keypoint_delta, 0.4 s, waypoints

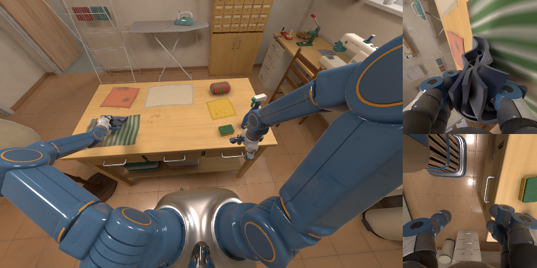R 205 561 293, 0 100 0, -8 0 100, 56, tips 0 -40 116, 15 39 118, -15 39 118. L -572 652 526, -22 48 85, -8 86 -50, 9, tips 0 17 114, 15 -14 116, -16 -15 116. Camera 1613, 0 83 56, 100 0 0

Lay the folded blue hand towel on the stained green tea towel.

R500500500500500505500500496t500501500i500500500m500500500 L502528472505504496503521489t500495497i500505498m500506497
